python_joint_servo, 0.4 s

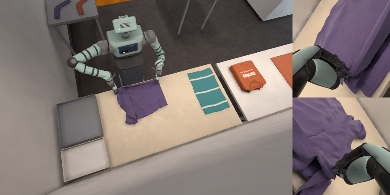R joints 103 85 -118 139 -155 54 -111, 395 -231 94, -8 -2 -100, 96 26 -9, 0, tips 10 43 101, 19 44 105, 3 45 104. L joints 12 27 -6 135 69 -122 57, 395 223 54, -8 2 -100, -96 25 9, 0, tips 12 -39 101, 19 -47 105, 3 -47 105. Torso joints 229. Base. Camera 1025 -131 1430, -32 12 -94, 29 96 3
right.servo_j([1.799, 1.481, -2.060, 2.431, -2.706, 0.941, -1.930])
right.gripper.move(0.000)
right.move_thumb(0.010, 0.043, 0.101)
right.move_index(0.019, 0.044, 0.105)
right.move_middle(0.003, 0.045, 0.104)
left.servo_j([0.217, 0.478, -0.105, 2.348, 1.196, -2.131, 0.989])
left.gripper.move(0.000)
left.move_thumb(0.012, -0.039, 0.101)
left.move_index(0.019, -0.047, 0.105)
left.move_middle(0.003, -0.047, 0.105)
torso.move(0.229)
base.move(0.000, 0.000, 0.000)

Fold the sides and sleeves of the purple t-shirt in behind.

right.servo_j([1.789, 1.477, -2.059, 2.429, -2.723, 0.940, -1.919])
right.move_thumb(0.017, 0.066, 0.086)
right.move_index(0.015, 0.024, 0.094)
right.move_middle(0.004, 0.035, 0.099)
left.servo_j([0.212, 0.477, -0.105, 2.345, 1.190, -2.123, 0.981])
left.move_thumb(0.017, -0.063, 0.087)
left.move_index(0.016, -0.026, 0.093)
left.move_middle(0.004, -0.037, 0.099)
